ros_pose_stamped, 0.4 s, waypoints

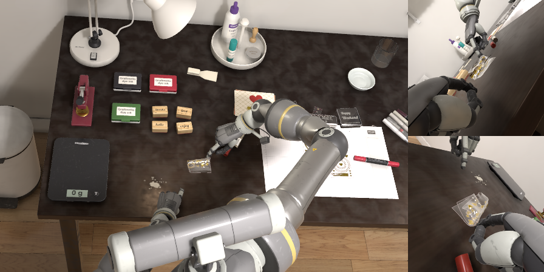R 499 -503 771, 3 4 -100, 50 86 5, 0, tips 28 66 79, 24 92 102, 5 34 54, -8 31 50, -19 31 46. L 475 -249 764, 28 -27 -92, -40 84 -37, 0, tips 27 -65 80, 24 -92 102, 5 -33 54, -8 -32 50, -18 -32 46. Camera -20 426 2360, 31 -48 -82, -72 -68 12
right_pose: {position: {x: 0.4995, y: -0.5028, z: 0.7708}, orientation: {x: 0.260, y: 0.965, z: 0.023, w: 0.007}}
right_gripper: {position: 0.0000}
right_thumb: {thumb_x: 0.0278, thumb_y: 0.0656, thumb_z: 0.0790}
right_index: {index_x: 0.0242, index_y: 0.0923, index_z: 0.1018}
right_middle: {middle_x: 0.0047, middle_y: 0.0341, middle_z: 0.0536}
right_ring: {ring_x: -0.0083, ring_y: 0.0314, ring_z: 0.0495}
right_little: {little_x: -0.0187, little_y: 0.0313, little_z: 0.0456}
left_pose: {position: {x: 0.4747, y: -0.2489, z: 0.7638}, orientation: {x: -0.227, y: 0.953, z: -0.170, w: 0.108}}
left_gripper: {position: 0.0000}
left_thumb: {thumb_x: 0.0273, thumb_y: -0.0655, thumb_z: 0.0796}
left_index: {index_x: 0.0242, index_y: -0.0925, index_z: 0.1020}
left_middle: {middle_x: 0.0046, middle_y: -0.0334, middle_z: 0.0536}
left_ring: {ring_x: -0.0084, ring_y: -0.0319, ring_z: 0.0496}
left_little: {little_x: -0.0184, little_y: -0.0317, little_z: 0.0456}

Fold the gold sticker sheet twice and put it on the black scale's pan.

right_pose: {position: {x: 0.4738, y: -0.4905, z: 0.7708}, orientation: {x: 0.260, y: 0.965, z: 0.023, w: 0.007}}
right_thumb: {thumb_x: 0.0273, thumb_y: 0.0659, thumb_z: 0.0797}
right_index: {index_x: 0.0243, index_y: 0.0920, index_z: 0.1017}
right_ring: {ring_x: -0.0083, ring_y: 0.0314, ring_z: 0.0494}
right_little: {little_x: -0.0183, little_y: 0.0313, little_z: 0.0461}
left_pose: {position: {x: 0.4745, y: -0.2489, z: 0.7639}, orientation: {x: -0.227, y: 0.953, z: -0.170, w: 0.108}}
left_thumb: {thumb_x: 0.0273, thumb_y: -0.0657, thumb_z: 0.0793}
left_index: {index_x: 0.0241, index_y: -0.0919, index_z: 0.1017}
left_middle: {middle_x: 0.0041, middle_y: -0.0333, middle_z: 0.0535}
left_ring: {ring_x: -0.0084, ring_y: -0.0320, ring_z: 0.0494}
left_little: {little_x: -0.0185, little_y: -0.0311, little_z: 0.0462}
